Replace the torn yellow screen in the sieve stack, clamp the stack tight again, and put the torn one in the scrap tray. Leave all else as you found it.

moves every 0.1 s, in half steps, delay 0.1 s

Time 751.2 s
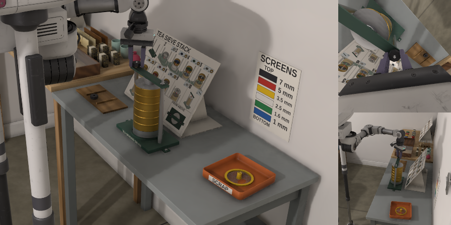C528 R477689679500600500400500507029e391643661

hold
hold
hold
hold
hold
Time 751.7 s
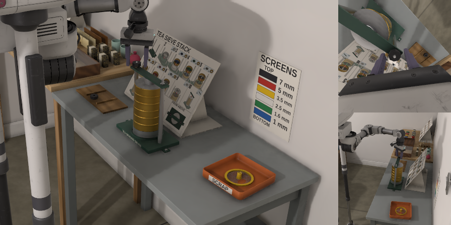C528 R477689679500600500400500508050e391643661

hold
R500480500
R499460502
R493456507500496500500e496468495
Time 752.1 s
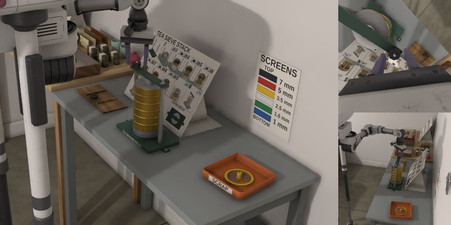C528 R477686679500600500400500509050e392642661

R484464518500490500500e492456490
R463478543500480500500e475468484
R443494563498472499500e470486483
R433510576500464500500e466500483
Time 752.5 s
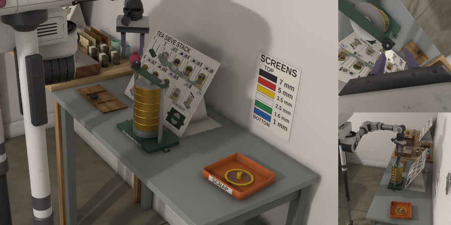C528 R472680686500600500400500498050e389635659

R429520578500458500500e471508486
R430530576500454500500e474516488
R433540576502450501500e479520492
R434550574502450501500
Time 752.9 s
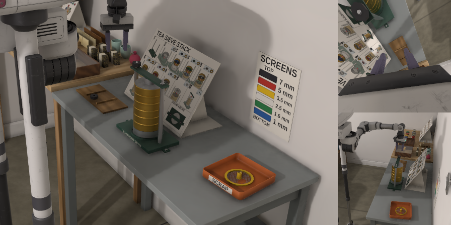C528 R456685702500600499406500466050e382636655

R437558569500450500500
R442568565500448500500
R448576559502448501500
R455584552502450501500
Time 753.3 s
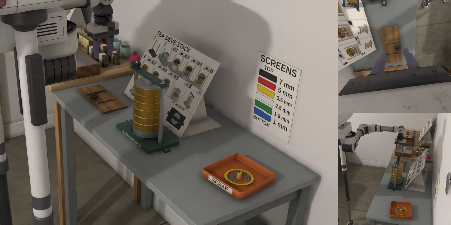C528 R442698717500600499426500432050e380642655

R460592543502452501500
R470600533502454501500
R478604526502456501500
R486602517502460501500
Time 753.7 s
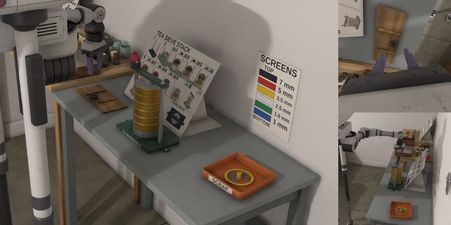C528 R434719726500600500455500411050e381652655

R493596507500466500500
R499576502500478500500
R502550501502490501500
R500524500
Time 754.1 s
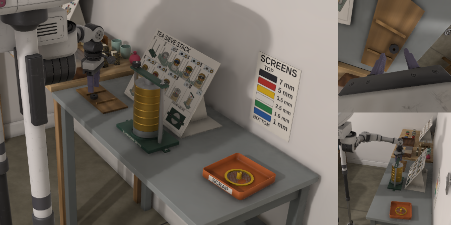C528 R433738728500600499476499403050e383662656

R500506500
hold
hold
hold
R500518500
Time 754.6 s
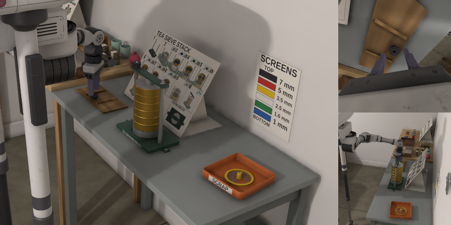C528 R433739728500600500476500403050e384663656

R502536501
R502536501
R500524500
R500512500
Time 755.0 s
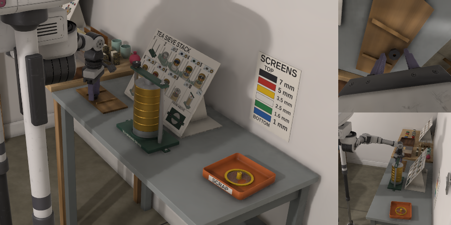C528 R433746728500600500476500403050e385666656

hold
hold
R500500500500500500469
hold
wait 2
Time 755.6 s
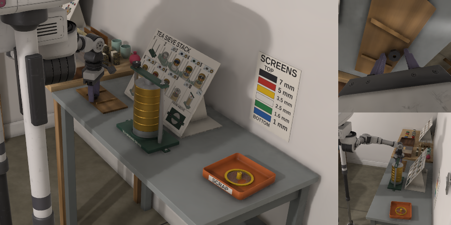C528 R433747728500600500476500403050e385667656

hold
hold
hold
hold
